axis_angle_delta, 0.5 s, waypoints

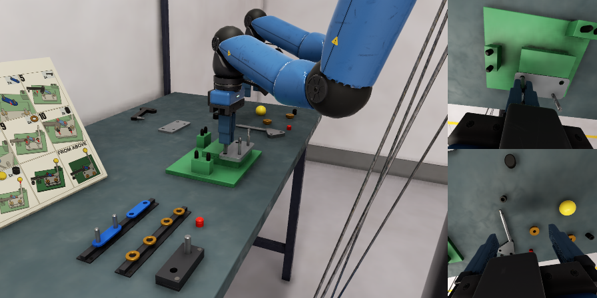R 508 -400 121, 0 0 -100, 0 -100 0, 94. L 428 -17 84, 0 0 -100, 0 -100 0, 9. Base. Camera 99 723 379, 38 -85 -37, -91 -42 3

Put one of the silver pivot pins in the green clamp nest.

right position: 0.0 0.0 0.0
left position: 0.1 0.0 -0.7; gripper: 0.7
